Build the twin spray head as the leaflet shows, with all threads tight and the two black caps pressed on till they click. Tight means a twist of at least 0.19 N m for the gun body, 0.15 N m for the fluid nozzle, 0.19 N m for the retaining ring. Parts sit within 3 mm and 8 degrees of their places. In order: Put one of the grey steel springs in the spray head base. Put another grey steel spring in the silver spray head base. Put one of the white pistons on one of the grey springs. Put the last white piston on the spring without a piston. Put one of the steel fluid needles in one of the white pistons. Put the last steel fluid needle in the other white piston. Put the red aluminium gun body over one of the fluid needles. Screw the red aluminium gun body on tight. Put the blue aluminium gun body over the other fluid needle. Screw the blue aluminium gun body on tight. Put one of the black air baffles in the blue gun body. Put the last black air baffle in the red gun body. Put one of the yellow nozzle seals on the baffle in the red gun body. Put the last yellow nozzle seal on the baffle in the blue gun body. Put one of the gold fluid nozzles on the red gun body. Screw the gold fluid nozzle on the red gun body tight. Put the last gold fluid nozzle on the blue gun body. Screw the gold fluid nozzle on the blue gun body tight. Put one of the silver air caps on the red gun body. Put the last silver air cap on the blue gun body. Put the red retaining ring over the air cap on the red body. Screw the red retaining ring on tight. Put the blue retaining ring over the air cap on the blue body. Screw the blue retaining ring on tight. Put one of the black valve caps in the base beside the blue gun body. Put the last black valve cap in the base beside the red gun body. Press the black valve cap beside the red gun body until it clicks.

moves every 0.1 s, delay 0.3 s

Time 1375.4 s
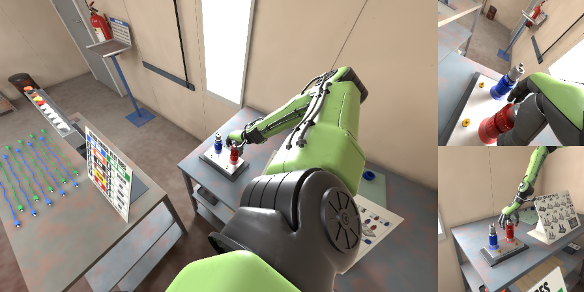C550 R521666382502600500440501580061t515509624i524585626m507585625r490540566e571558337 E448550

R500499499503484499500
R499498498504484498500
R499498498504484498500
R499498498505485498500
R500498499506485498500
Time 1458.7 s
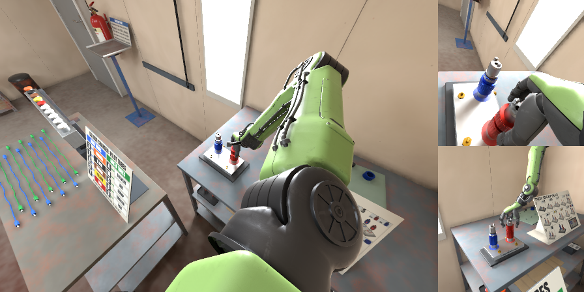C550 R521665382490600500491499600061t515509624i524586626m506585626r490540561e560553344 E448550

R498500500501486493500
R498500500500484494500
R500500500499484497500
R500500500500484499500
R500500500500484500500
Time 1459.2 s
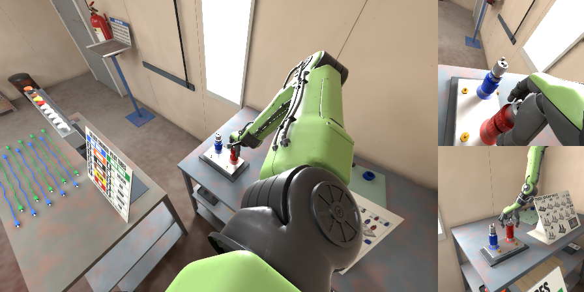C550 R521665382498600499477500597061t515509624i524585626m506585625r490540566e560552344 E448550

R499500500501484499500
R499501500501484499500
R499501500500484499500
R500501500499484500500
R501500500498484501500
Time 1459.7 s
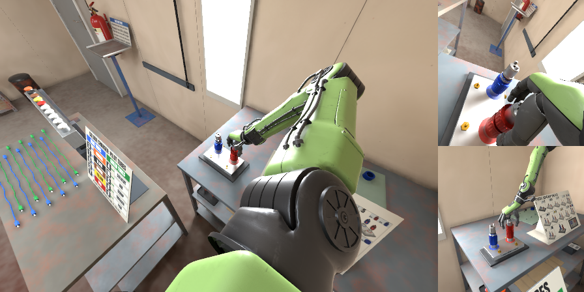C550 R521665382501600499450501586061t515509624i524585626m506585625r490540566e569557339 E448550

R501499500498484502500
R500498500500484502500
R499498499502485500500
R499499499503485499500
R499499499504484498500
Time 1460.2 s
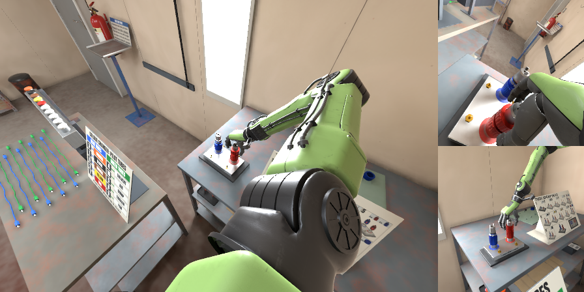C550 R521666382501600498429502570061t515509624i524585626m506585625r490540566e572559337 E448550

R500499499505484498500
R500498499505484498500
R500498498506485498500
R500499499505488498500
hold
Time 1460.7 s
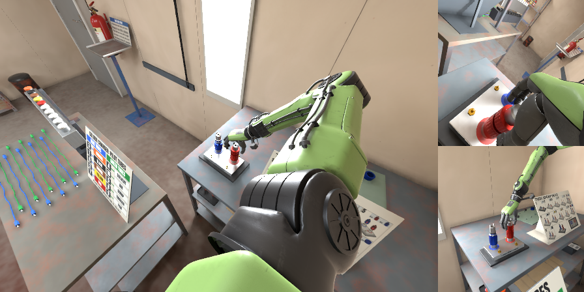C550 R521665381502600505411500545061t515509624i524585626m506585625r490540566e573560336 E448550

R500500500
hold
hold
Rt500505500i500496500m500495500
hold
Rt500505500i500496500m500495500
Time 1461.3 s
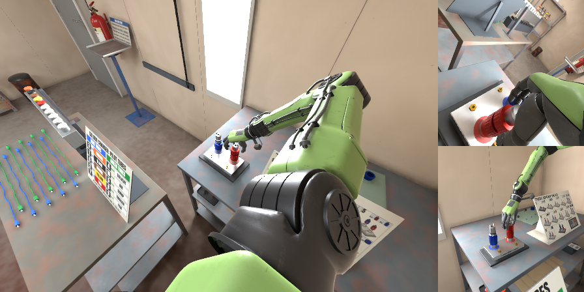C550 R521665381503599511405500533061t515509624i524585626m506585625r490540566e573560336 E448550

Rt500504500i500495500m500495500
Rt500504500i500495500m500495500
Rt500504500i500495500m500495500
Rt500504500i500494500m500495500
Rt500504500i500494500m500495500
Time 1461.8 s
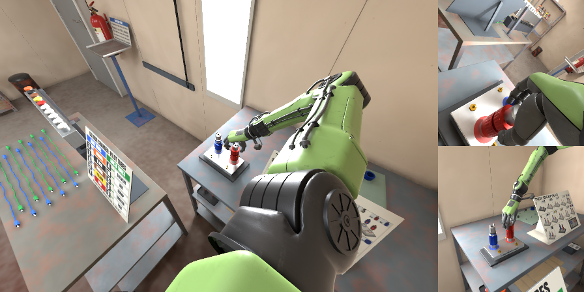C550 R521665381503599511405500533048t515515624i524579626m506578625r490540566e573560336 E448550

Rt500499500i500494500m500498500
Rt500501500i500499500
Rt500506499i500498499m500497499r500500499
Rt501512498i499496498m500495498r500500497
Rt501513498i499495499m500494498
Ri499494499r500500497
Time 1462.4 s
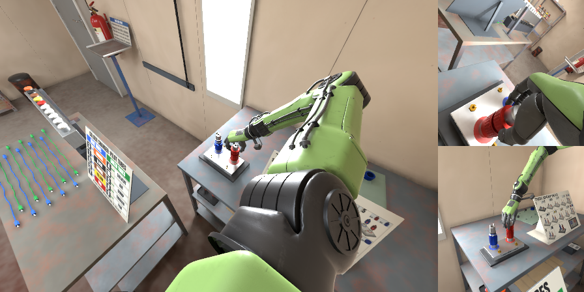C550 R521665381503599511405500533041t515517625i524572626m506573626r490540566e573560336 E448550

Rm500494498r500500497
Rr500500497
R500499500499503500500r500500497
R500500500497509501500
R499500500495514502500r500501497
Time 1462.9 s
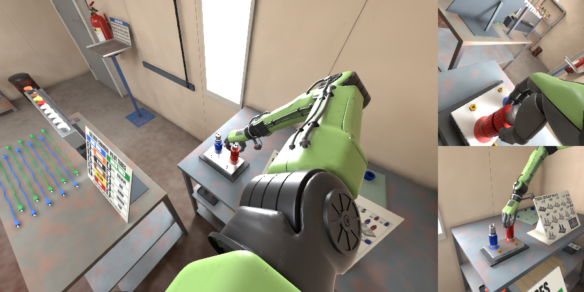C550 R521665381503599510405500533038t515519624i524572625m506573625r490540561e573560336 E448550

R500501501494516503500
R500501501495516503500
R500502500495516502500r500501499
R500502500496516501500
R500503500497516501500
